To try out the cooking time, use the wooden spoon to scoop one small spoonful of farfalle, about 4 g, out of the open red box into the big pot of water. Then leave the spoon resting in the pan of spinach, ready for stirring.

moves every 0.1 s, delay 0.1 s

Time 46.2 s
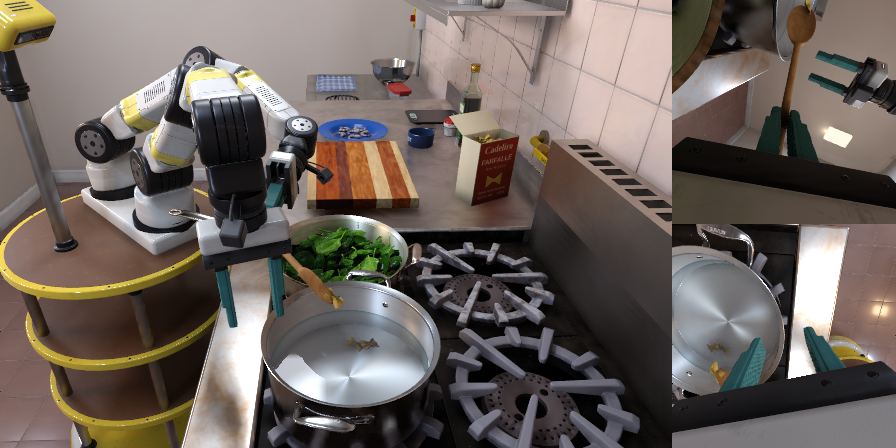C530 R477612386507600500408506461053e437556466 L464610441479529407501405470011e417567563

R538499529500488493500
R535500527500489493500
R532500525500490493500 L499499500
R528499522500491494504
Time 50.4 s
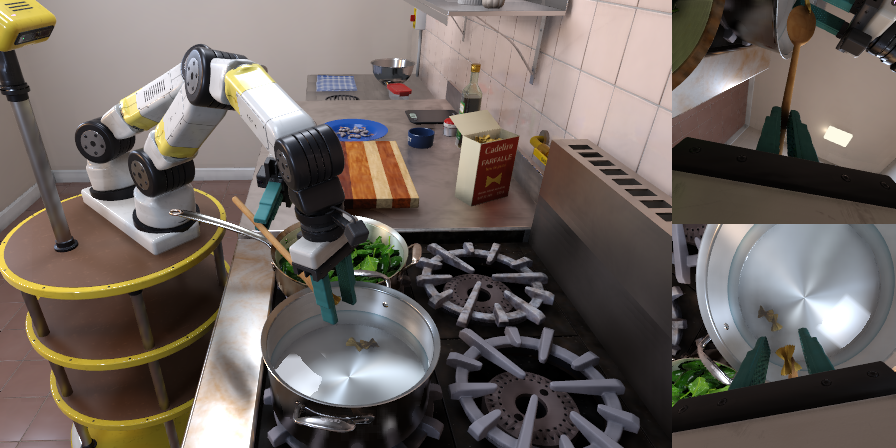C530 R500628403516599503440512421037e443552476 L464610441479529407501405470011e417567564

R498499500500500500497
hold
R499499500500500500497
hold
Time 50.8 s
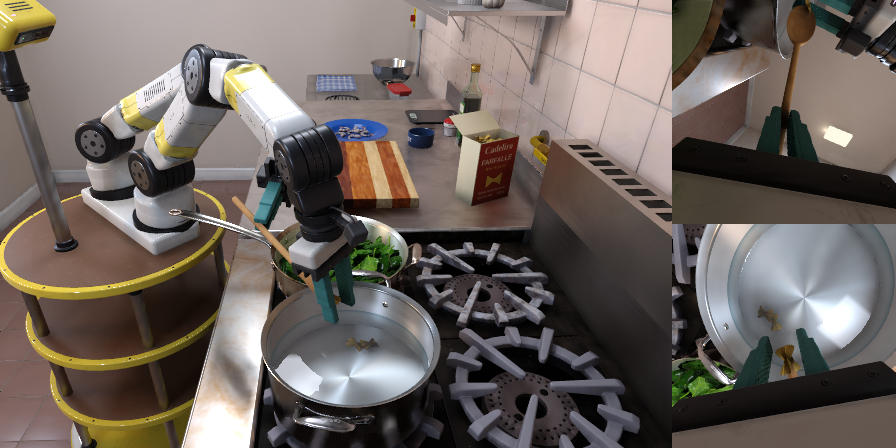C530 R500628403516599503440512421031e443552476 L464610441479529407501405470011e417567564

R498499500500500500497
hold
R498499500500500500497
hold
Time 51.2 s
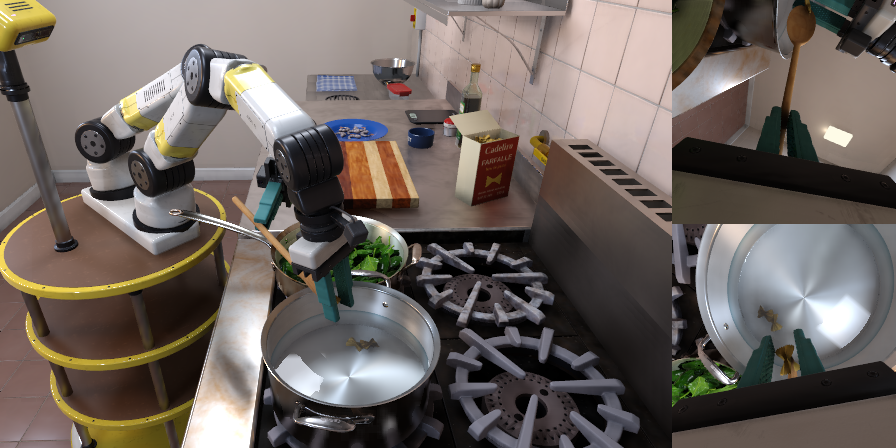C530 R500627403516599503440512421025e443552476 L464610441479529407501405470011e417567564

R499499500500500500497
hold
R498499500500500499497
R498499500
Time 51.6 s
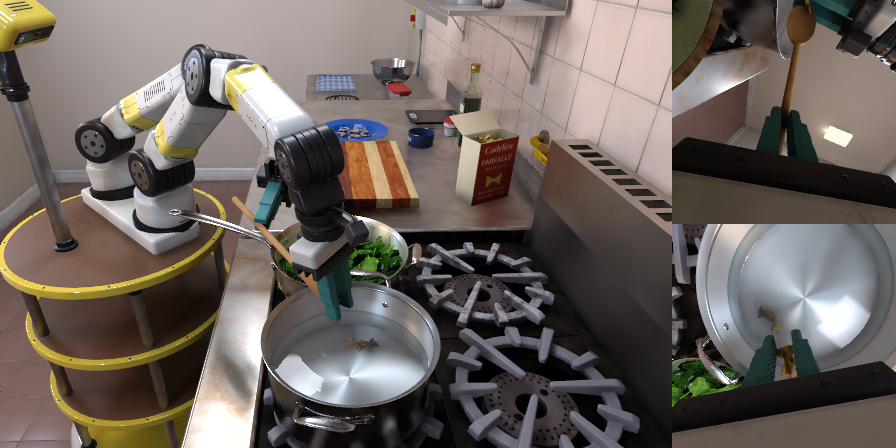C530 R500628403516599503440512421019e443552476 L464610441479529407501405470011e417567564

R498499500500500500497
hold
R499499500500500500497
hold
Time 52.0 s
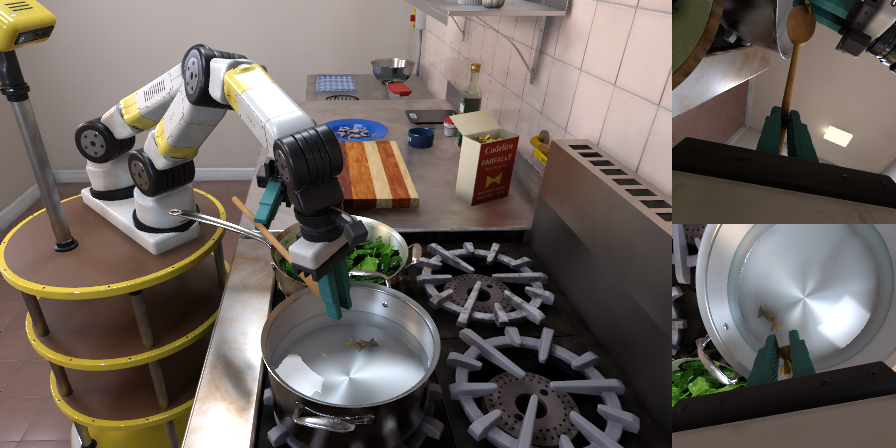C530 R500627402516599503440512421013e443552476 L464610441479529407501405470011e417567564

R498499501500500500497
hold
R498499500500500500497
hold
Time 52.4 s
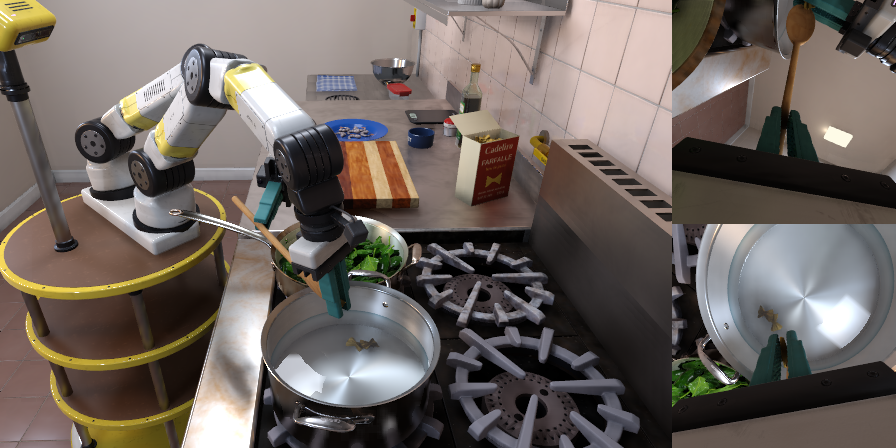C530 R500627403516599503440512421007e443552476 L464610441479529407501405470011e417566564

hold
hold
hold
hold
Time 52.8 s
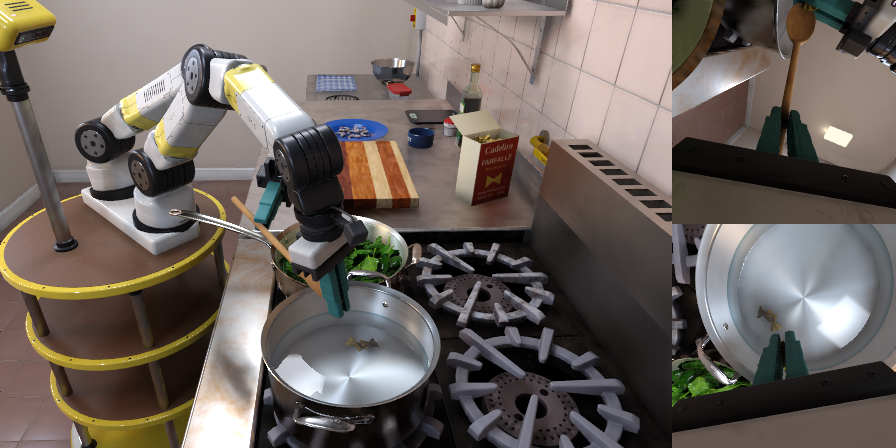C530 R500627402516599503440512421006e443552476 L464610441479529407501405470011e417566564

hold
R499499501500500499497
hold
R498499500500500500500
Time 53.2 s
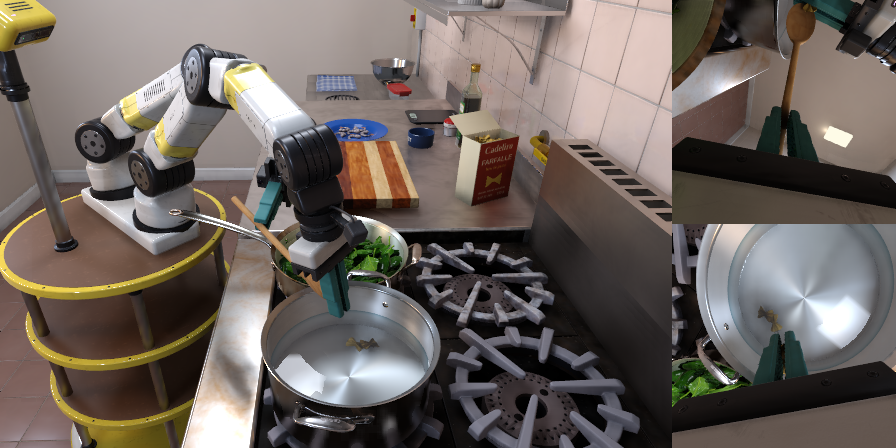C530 R500627403517599503440512421006e443551476 L464610441479529407501405470011e417566564

R498500500500500500508
hold
R499499501500500500497
hold
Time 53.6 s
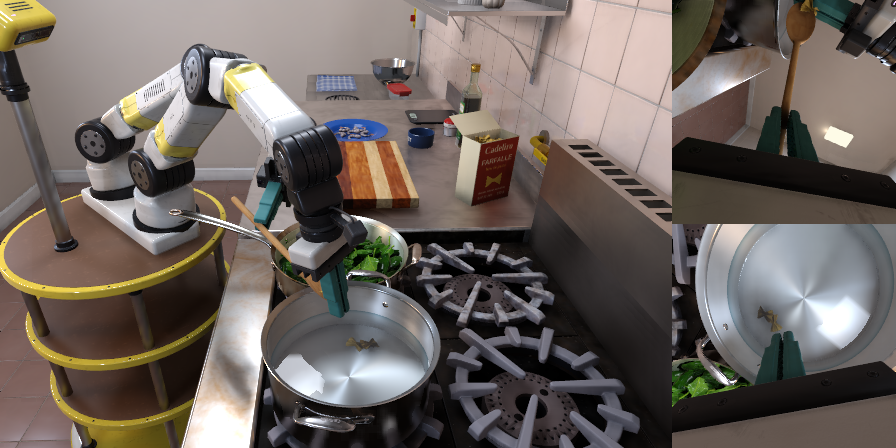C530 R500628402516599502440512421004e443551476 L464610441479529407501405470011e417566564

R498498501501500500497
hold
hold
R499499500500500500508
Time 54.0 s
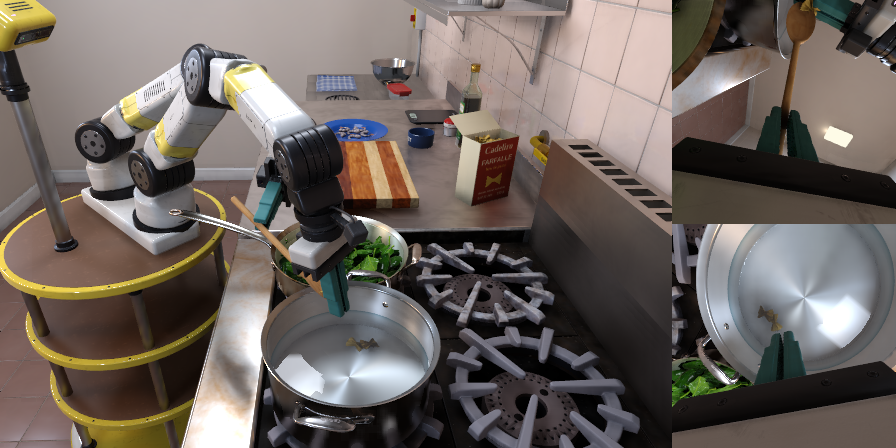C530 R500628403516599503440512421002e443552476 L463610441479530407501405469011e416566564

R499498500500500499508
R498498500
hold
hold
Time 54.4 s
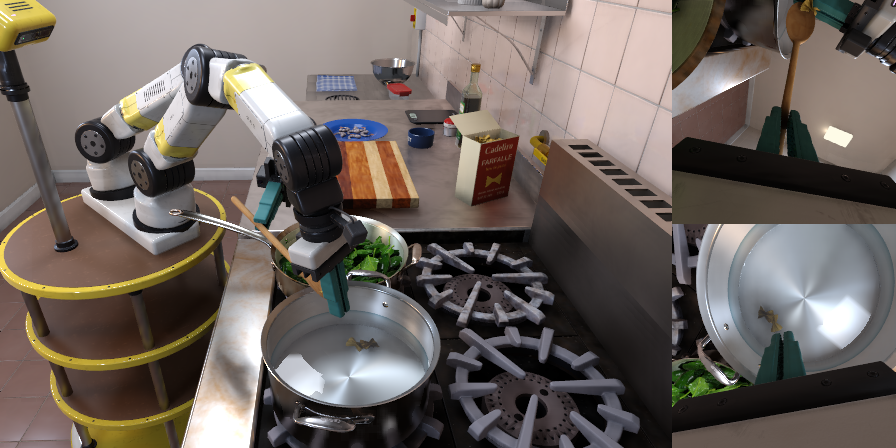C530 R500628402517599503440512421003e443551476 L463610441478529407501405470011e417566564

hold
hold
L497498502
L495498504
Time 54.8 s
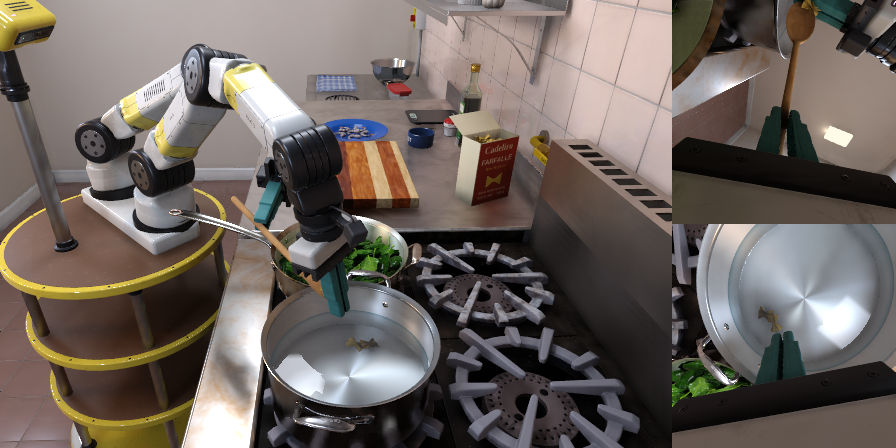C530 R500627403516599503440512421002e443552476 L463610441478529407501405470011e416566564

L493497506
L491496508
L490496510
L490496509
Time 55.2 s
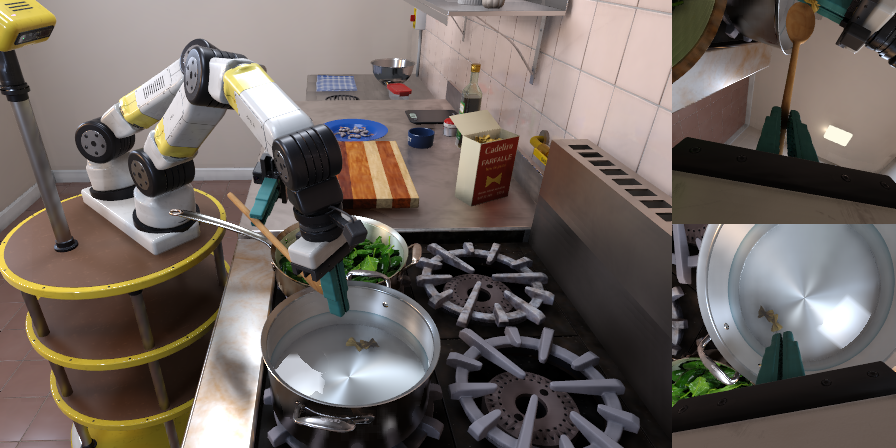C530 R500627403517599503440512421002e443552476 L460609445479529407501405470011e415563568

L493497506
hold
hold
hold
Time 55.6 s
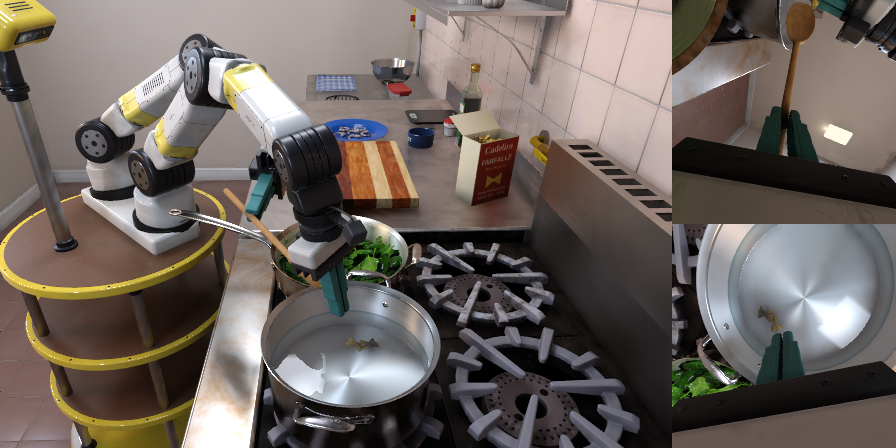C530 R500627402517599503440512421002e443552476 L459608446479529407501405470011e414562570

hold
hold
hold
hold
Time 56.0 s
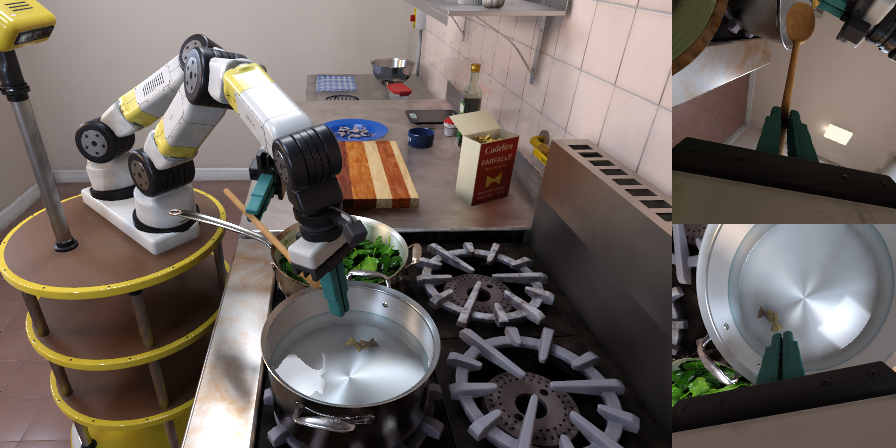C530 R500627403517599503440512421002e443552476 L459608446479529407501405470011e414562570

hold
hold
hold
hold
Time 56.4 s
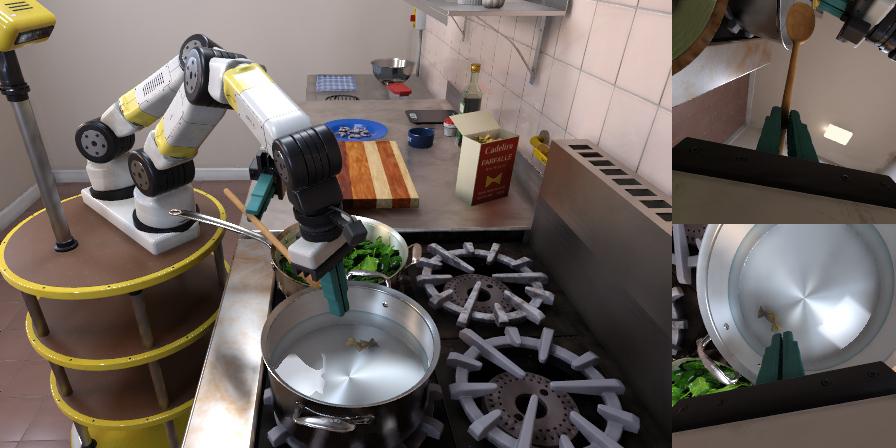C530 R500627403517599503440512421002e443552476 L459608446479529407501405470011e414562570

hold
hold
hold
hold
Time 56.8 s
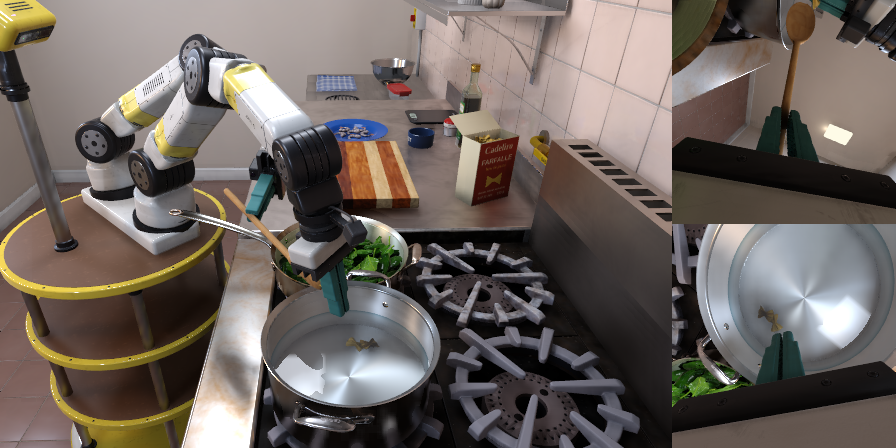C530 R500627403517599503440512421002e443552476 L459608446479529407501405470011e414562570

hold
hold
hold
hold
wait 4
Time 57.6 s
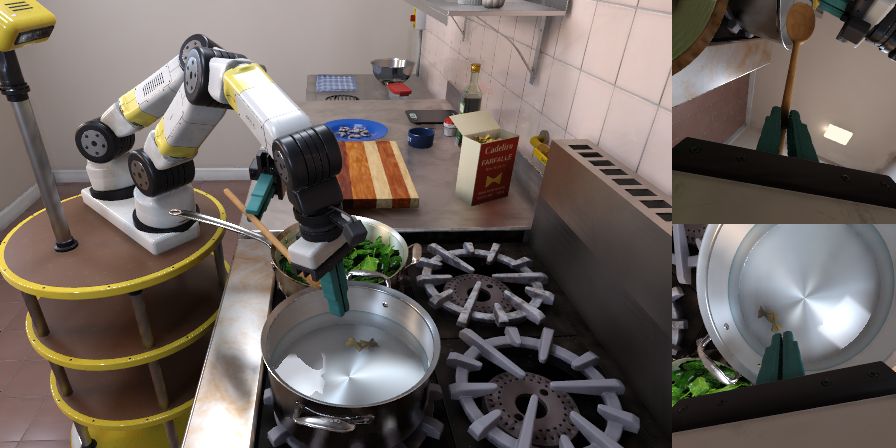C530 R500627403517599503440512421002e443552476 L459608446479529407501405470011e414562570

hold
hold
hold
hold
hold
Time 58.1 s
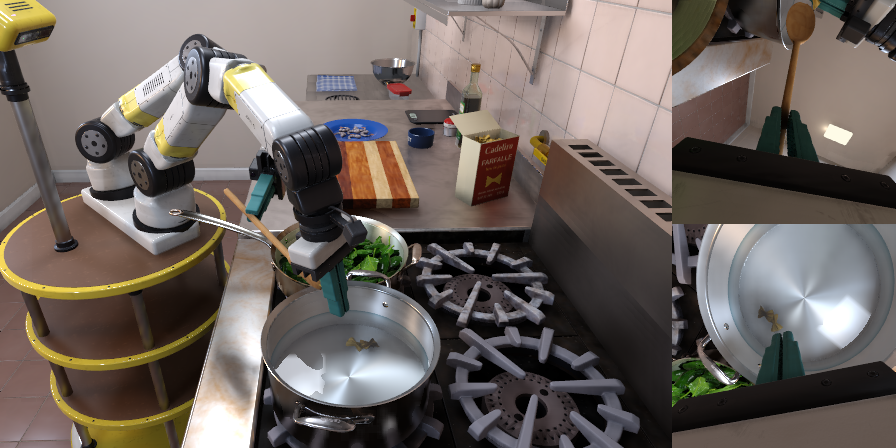C530 R500627403517599503440512421002e443552476 L459608446479529407501405470011e414562570

hold
hold
hold
hold
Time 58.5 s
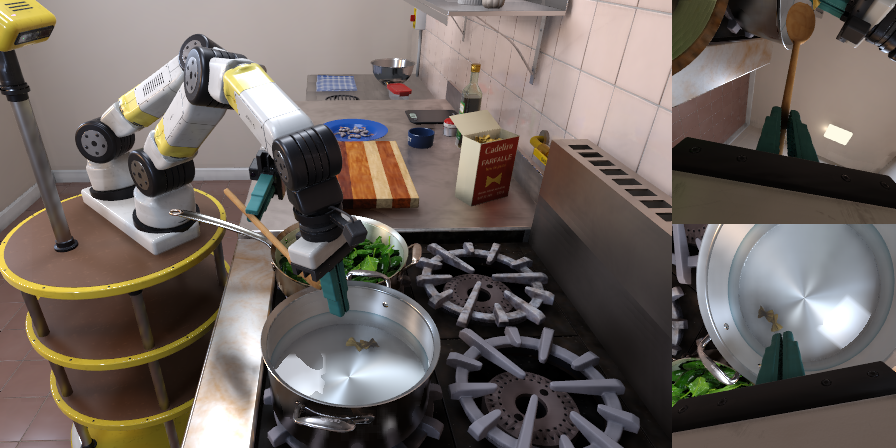C530 R500627403517599503440512421002e443552476 L459608446479529407501405470011e414562570

hold
hold
hold
hold
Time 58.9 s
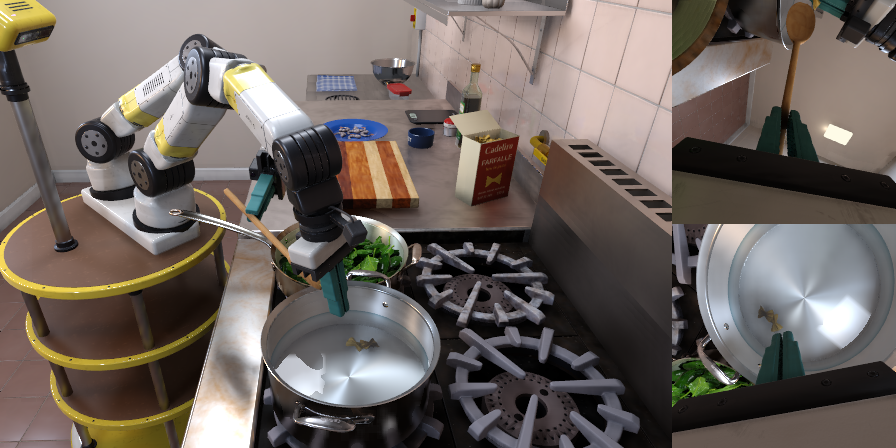C530 R500627403517599503440512421002e443552476 L459608446479529407501405470011e414562570

hold
hold
hold
hold
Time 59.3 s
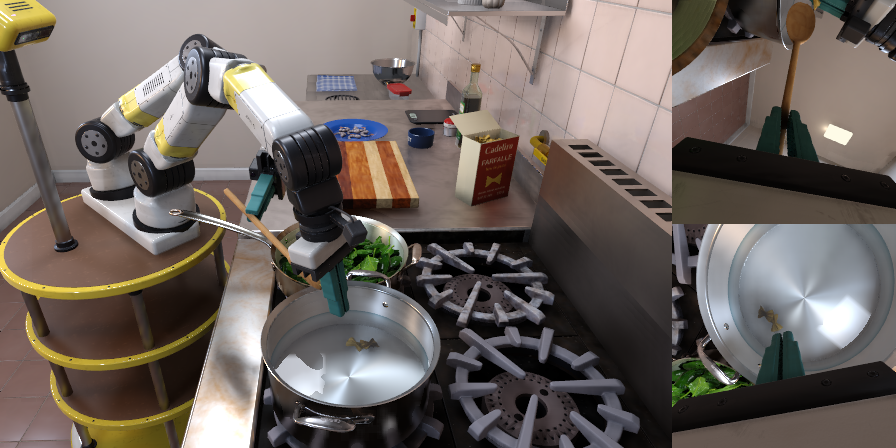C530 R500627403517599503440512421002e443552476 L459608446479529407501405470011e414562570

hold
hold
hold
hold
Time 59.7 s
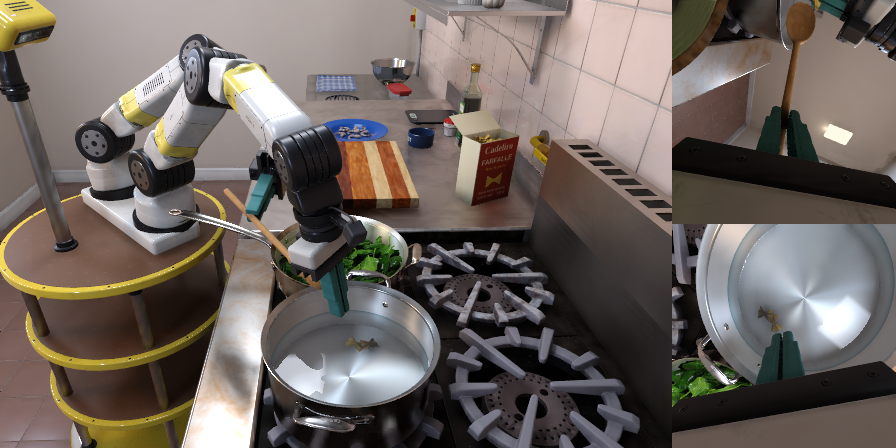C530 R500628403517599503440512421002e443551476 L459608446479529407501405470011e414562570

hold
hold
hold
hold
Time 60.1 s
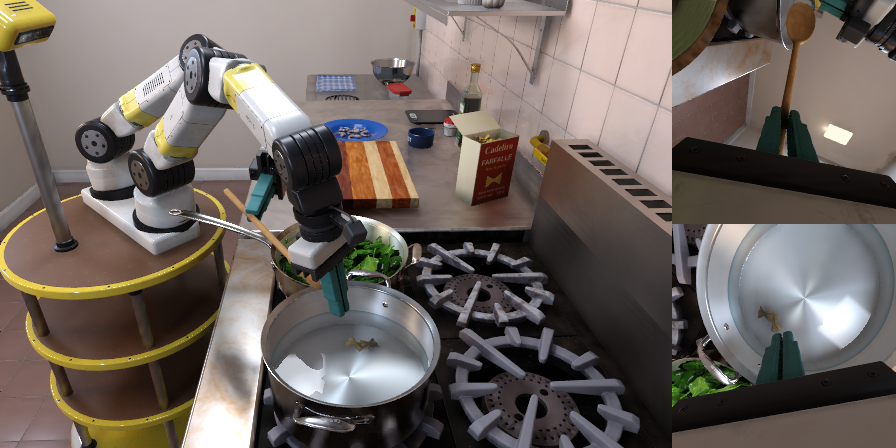C530 R500628403517599503440512421002e443551476 L459608446479529407501405470011e414562570

hold
hold
hold
hold
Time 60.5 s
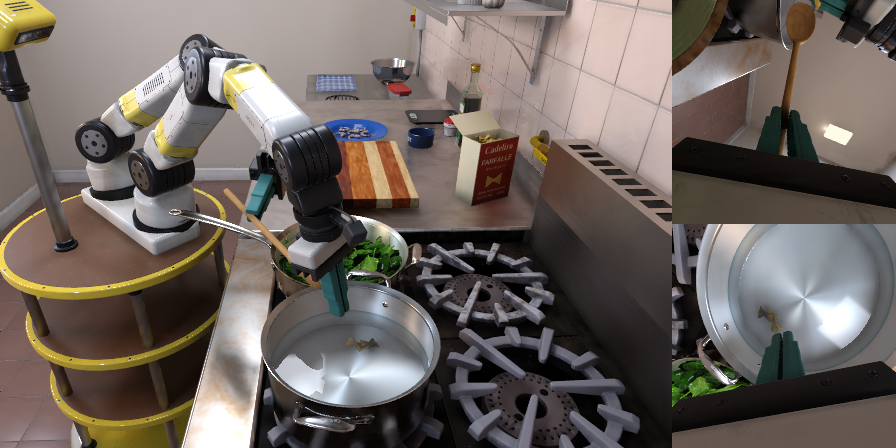C530 R500628403517599503440512421002e443551476 L459608446479529407501405470011e414562570

hold
hold
hold
hold
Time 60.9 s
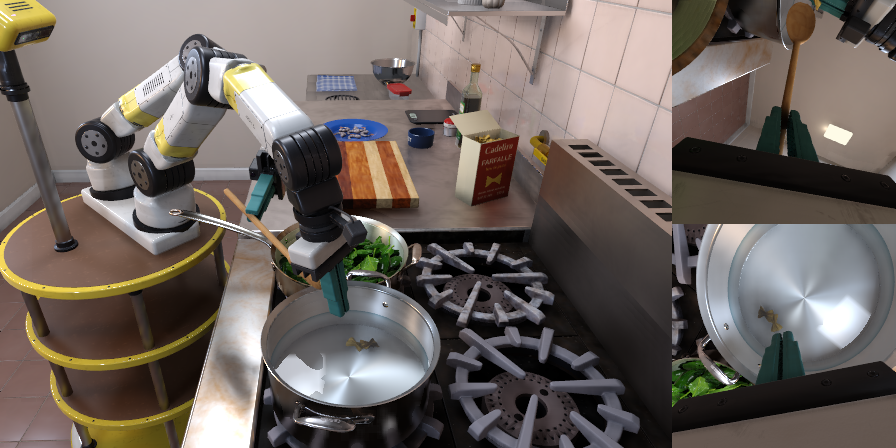C530 R500628403517599503440512421002e443551476 L459608446479529407501405470011e414562570

hold
hold
hold
hold
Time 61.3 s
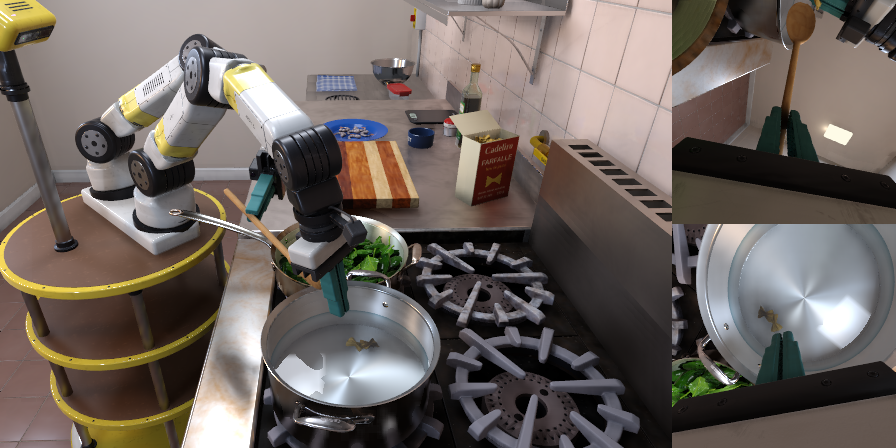C530 R500628403517599503440512421002e443551476 L459608446479529407501405470011e414562570

hold
hold
hold
hold
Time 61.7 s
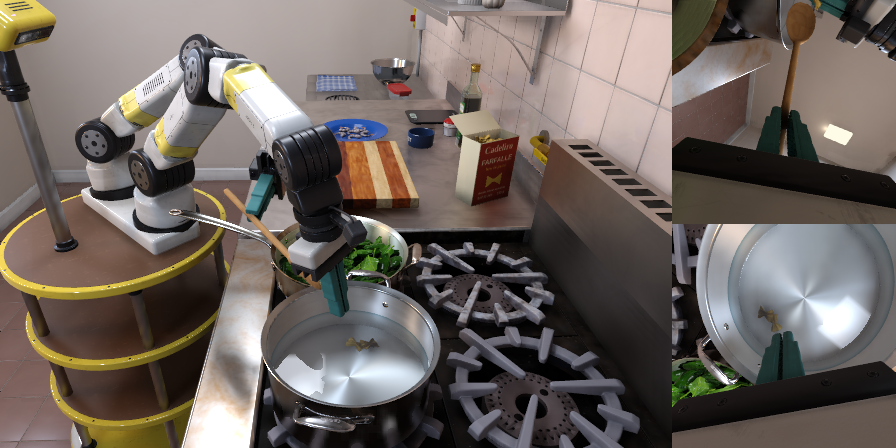C530 R500628403517599503440512421002e443551476 L459608446479529407501405470011e414562570

hold
hold
hold
hold
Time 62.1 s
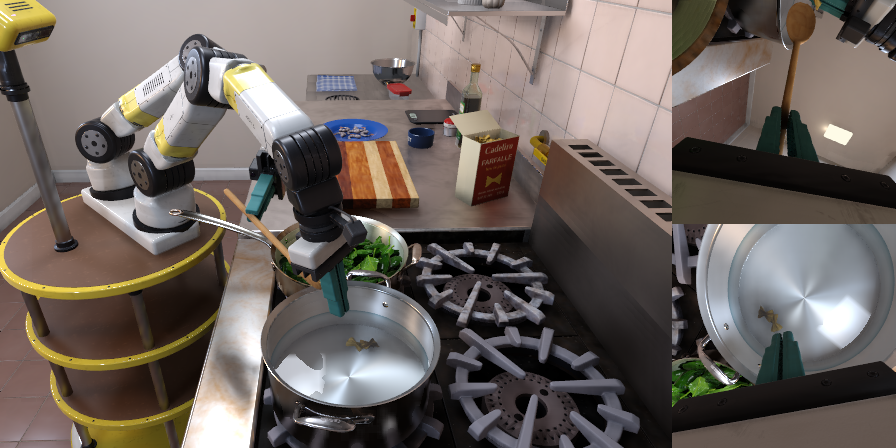C530 R500628403517599503440512421002e443551476 L459608446479529407501405470011e414562570

hold
hold
hold
L499498507501501497500
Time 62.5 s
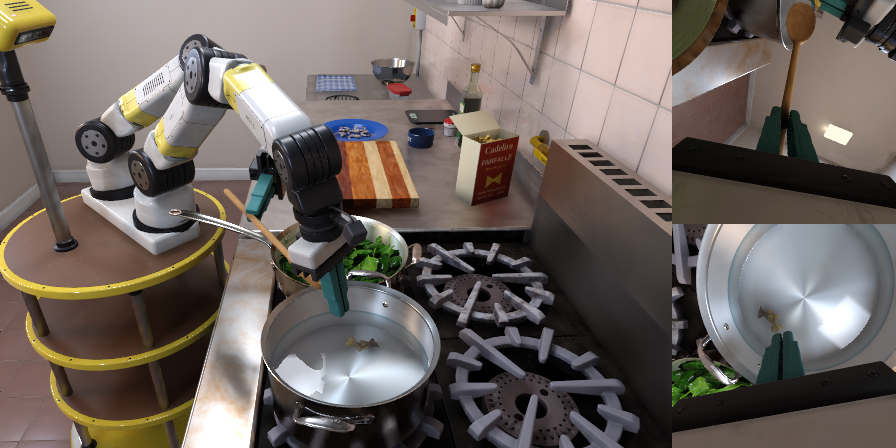C530 R500628403517599503440512421002e443551476 L459608446479529407501405470011e414562570

L500496515503503494500
L502493527506506489500
L503492536508509485500
L505493543509510482500
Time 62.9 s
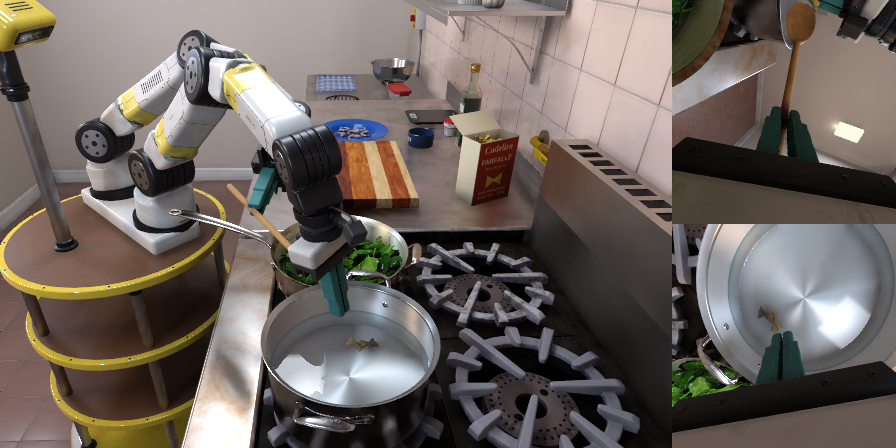C530 R500628403517599503440512421002e443551476 L460606455477537410488407465011e411557573

L507495545510511479500
L511502544512511477500
L515509543512511475500
L519515542512511474500
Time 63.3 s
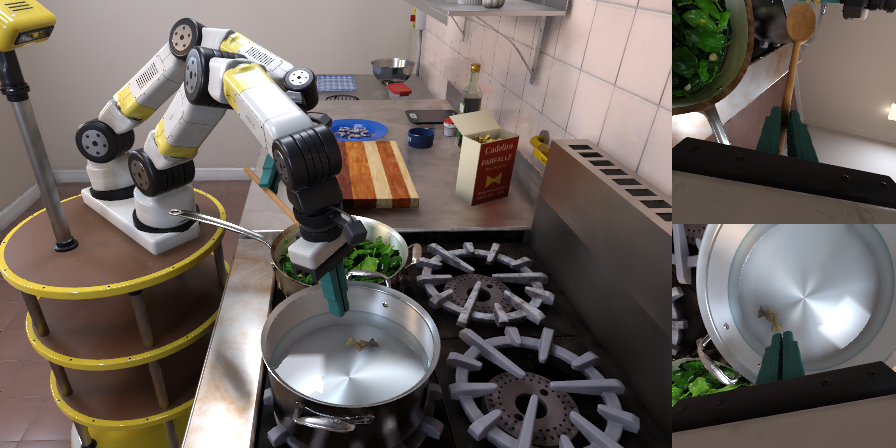C530 R500627403517599503440512421002e443552476 L465606474479558421454423456011e407551577

L521517541512511473500
L521518540513511472500
L521518540513511473500
L521519537512510475500
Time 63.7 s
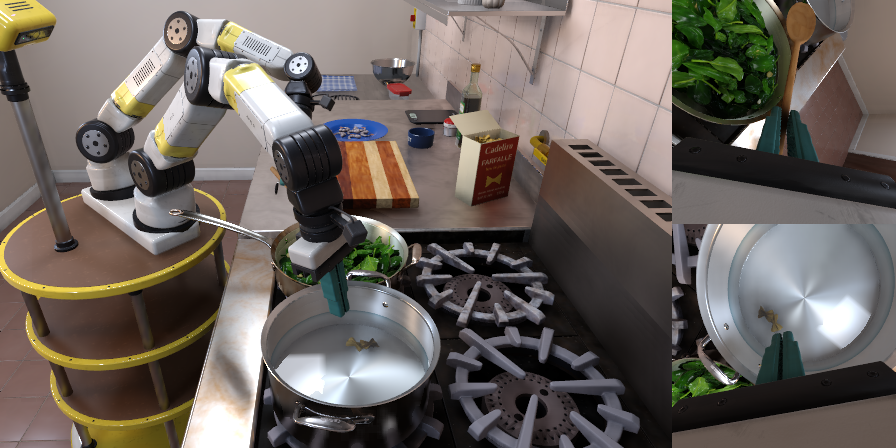C530 R500628403517599503440512421002e443552476 L475614492494576435421457456011e403547580

L520519532511509477500
L516522524511508482500
L512524516510506487500
L509525509508504491500
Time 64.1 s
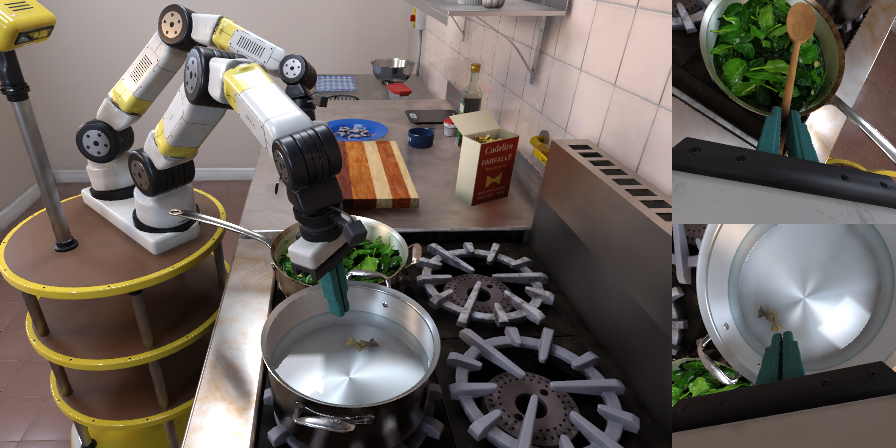C530 R500627403517599503440512421002e443552476 L484623505511585448407490464011e401545581

L506522505506503494500
L503516503504501496500
L501511502502500498500
L499508501
